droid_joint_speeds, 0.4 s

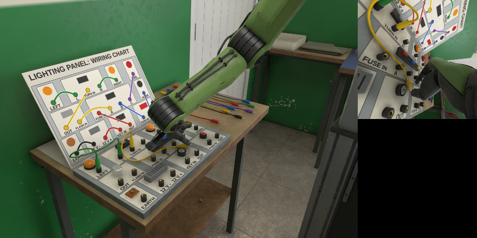R joints -8 31 73 -108 88, 168 -467 872, -59 19 -78, -32 -95 2, 7, tips 15 31 125, 16 62 125, 6 44 74, -10 40 66. Torso joints 912. Camera 708 27 1332, -64 -61 -47, -70 72 1

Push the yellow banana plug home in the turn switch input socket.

[0.00, 0.00, -0.01, 0.02, 0.02, 0.92, 0.000, 0.000, 0.000, 0.000, 0.000, 0.000, 0.000, 0.000, 0.000, 0.000, 0.000, 0.000, 0.000]
